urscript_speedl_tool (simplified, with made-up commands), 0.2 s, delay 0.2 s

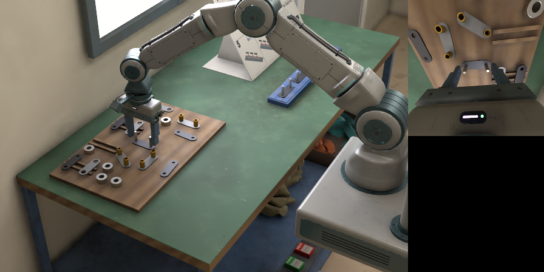R -187 1017 1438, 0 100 0, -85 0 52, 71. Base. Camera 1058, -1 58 82, 100 2 0

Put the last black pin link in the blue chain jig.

speedl(in_tool([0.000, 0.000, 0.000, 0.00, 0.00, 0.00]), a=5)
rq_move(146)
set_base([0.000, 0.000, 0.00])
